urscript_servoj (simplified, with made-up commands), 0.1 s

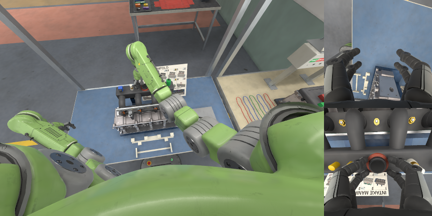R joints -26 33 25 54 121 145 57, 581 40 326, 1 -1 -100, 0 100 -1, 45, tips 19 -30 147, 18 31 147, -18 30 147, -18 -31 147. L joints 52 -11 53 66 128 138 -94, 336 518 237, 0 -1 -100, 98 18 0, 84, tips 18 50 146, 18 -50 147, -18 -50 147, -18 50 147. Torso joints 830. Base. Camera 96 -6 936, 45 -7 -89, -14 -99 0
right: servoj([-0.4472, 0.5739, 0.4380, 0.9470, 2.1119, 2.5388, 1.0011])
right: rq_move(164)
right: set_thumb([0.019, -0.030, 0.147])
right: set_index([0.018, 0.031, 0.147])
right: set_middle([-0.018, 0.030, 0.147])
right: set_ring([-0.018, -0.031, 0.147])
left: servoj([0.9025, -0.1959, 0.9260, 1.1536, 2.2272, 2.4134, -1.6348])
left: rq_move(85)
left: set_thumb([0.018, 0.050, 0.146])
left: set_index([0.018, -0.050, 0.147])
left: set_middle([-0.018, -0.050, 0.147])
left: set_ring([-0.018, 0.050, 0.147])
set_torso([0.830])
set_base([0.000, 0.000, 0.0000])

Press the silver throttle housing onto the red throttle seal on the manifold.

right: servoj([-0.4474, 0.5741, 0.4454, 0.9437, 2.1046, 2.5479, 0.9941])
right: rq_move(158)
right: set_thumb([0.019, -0.034, 0.147])
right: set_index([0.018, 0.033, 0.147])
right: set_middle([-0.018, 0.034, 0.146])
right: set_ring([-0.018, -0.033, 0.147])
left: rq_move(84)
set_base([0.000, 0.000, -0.0001])
